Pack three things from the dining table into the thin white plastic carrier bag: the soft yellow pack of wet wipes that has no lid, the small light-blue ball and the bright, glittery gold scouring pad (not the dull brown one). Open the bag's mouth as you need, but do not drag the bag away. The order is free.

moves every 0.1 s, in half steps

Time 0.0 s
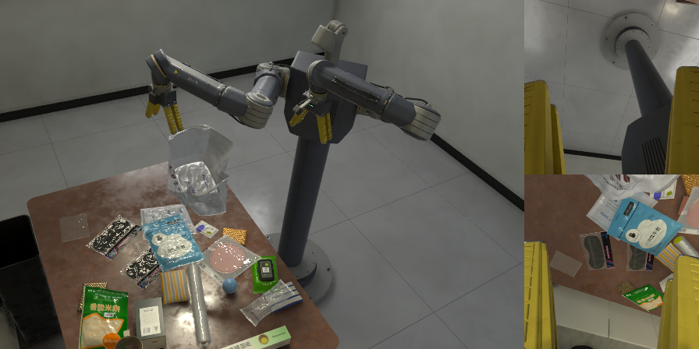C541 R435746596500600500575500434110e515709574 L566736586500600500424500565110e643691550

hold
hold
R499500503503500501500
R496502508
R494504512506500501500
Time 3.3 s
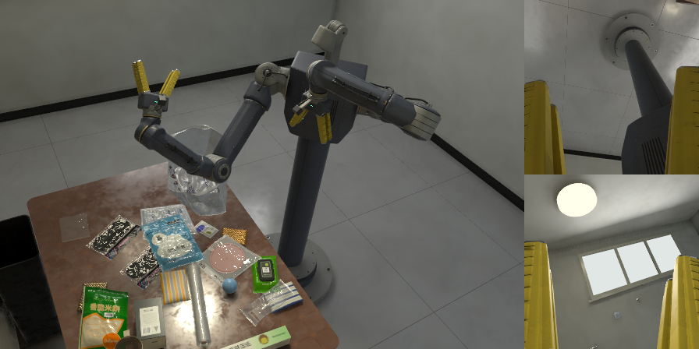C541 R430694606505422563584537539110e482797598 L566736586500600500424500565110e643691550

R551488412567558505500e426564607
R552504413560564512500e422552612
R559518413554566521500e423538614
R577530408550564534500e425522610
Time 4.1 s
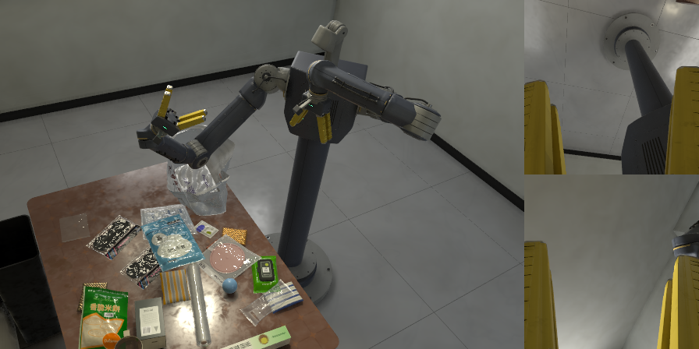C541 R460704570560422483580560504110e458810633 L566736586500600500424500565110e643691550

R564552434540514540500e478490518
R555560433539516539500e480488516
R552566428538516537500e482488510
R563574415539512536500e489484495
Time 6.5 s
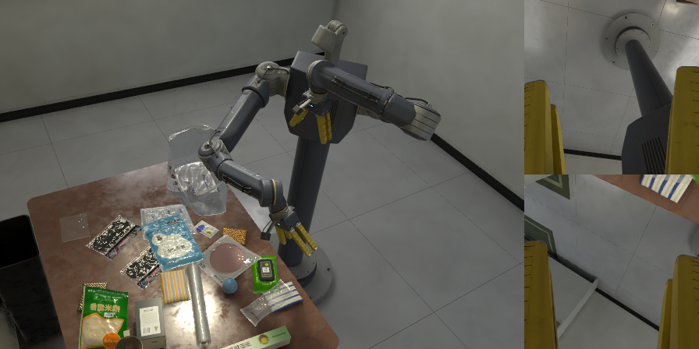C541 R561799506548586482447545572110e482768584 L566736586500600500424500565110e643691550

R485540486499502534500e520458479
R481534486498502533500
R478528486497502534500
R475524485497502531500
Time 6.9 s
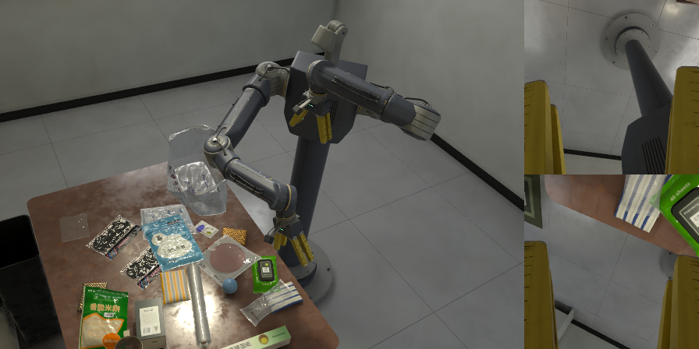C541 R557806502525595480439532572110e486760580 L566736586500600500424500565110e643691550

R473518485496504529500
R473516485497504527500
R474510487495502525500
R474508487496502522500e513468491
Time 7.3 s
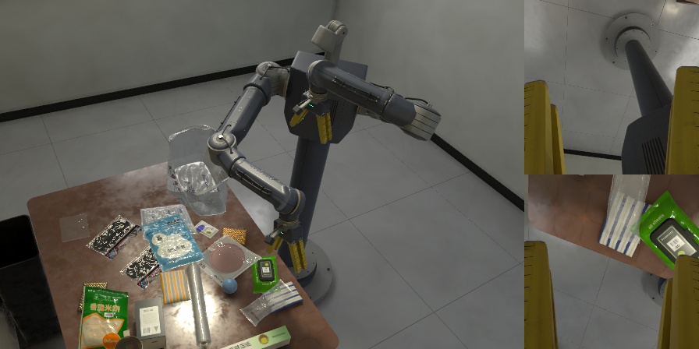C541 R551810499506597476435522573110e490755578 L566736586500600500424500565110e643691550

R474504487496504519500
R476502487496502519500
R479500490497502517500
R480500492497502514500
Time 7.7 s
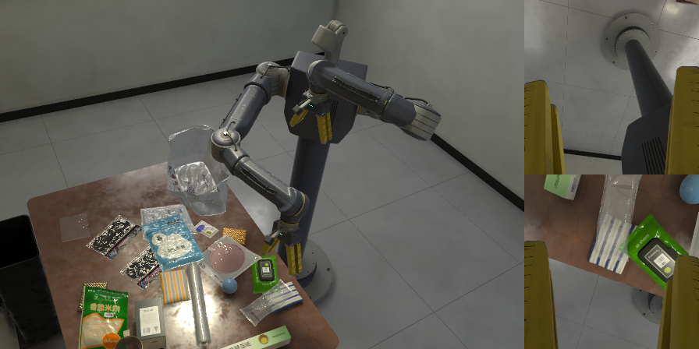C541 R547810497494596474434515574110e492750576 L566736586500600500424500565110e643691550

R483498493498502511500
R488498494498502508500
R492500496497500507500
R496500498498500504500
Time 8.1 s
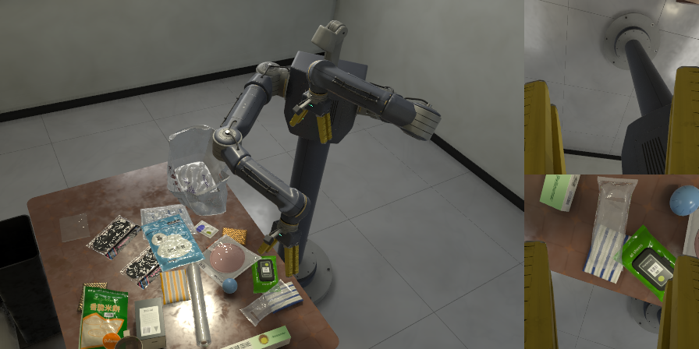C541 R543810495487595472434512574110e493748575 L566736586500600500424500565110e643691550

hold
R500500500
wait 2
R498512497500500500493
R496528491500500500485
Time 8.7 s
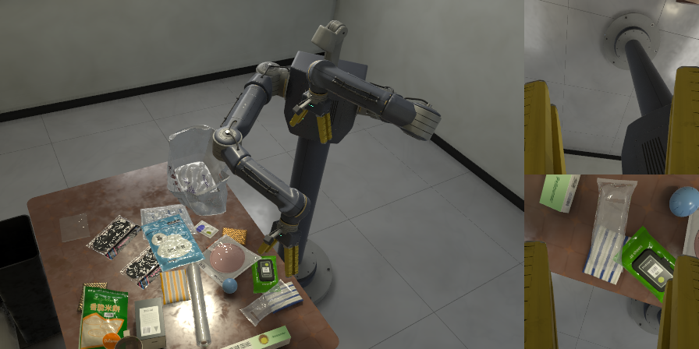C541 R543811495486595472434512574110e493748575 L566736586500600500424500565110e643691550

R493552486
R491572480500500500478
R487588475
R485594471
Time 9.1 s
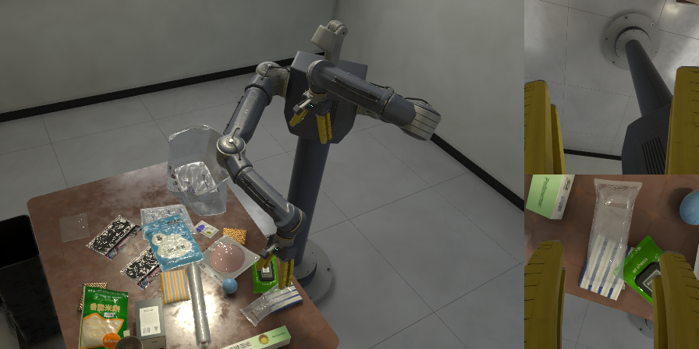C541 R541823491486595473434512574088e498758575 L566736586500600500424500565110e643691550

R487588475
R488576479
R490564482
R491554484
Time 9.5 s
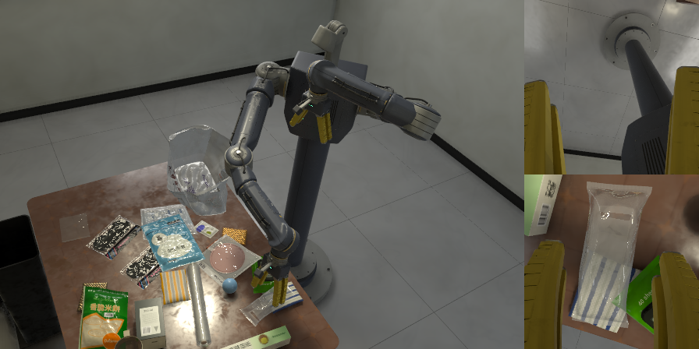C541 R538843486486595473434512574088e506768576 L566736586500600500424500565110e643691550

R494548485
R493548486
R495540489
R497530492
